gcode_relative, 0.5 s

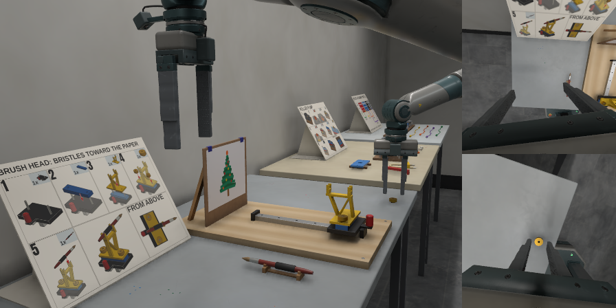R 301 -515 842, 0 0 -100, -100 6 0, 41. L 673 262 1121, 0 0 -100, 0 -100 0, 128. Base. Camera 387 915 1214, 31 -94 -18, -95 -31 -3

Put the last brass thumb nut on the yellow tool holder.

T1 G91 G1 X0.7 Y-0.1 Z-15.5
